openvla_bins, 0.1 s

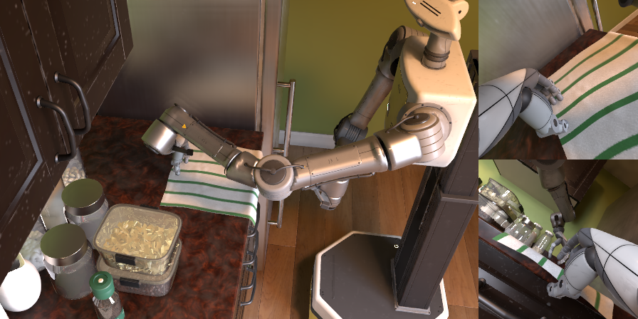R 72 88 1640, -86 37 36, -52 -63 -58, 34, tips 13 16 134, 16 86 135, 7 47 81, -11 43 72. L -185 18 1657, 0 73 69, -20 67 -71, 41, tips 14 -22 134, 25 -79 136, 6 -80 136, -11 -80 131. Camera 2099, 1 -73 -69

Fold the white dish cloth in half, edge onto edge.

124 127 129 128 128 128 85 128 128 128 128 128 128 128 128 128 128 128 128 128 132 130 128 128 128 100 128 128 128 128 128 128 128 128 128 128 128 128
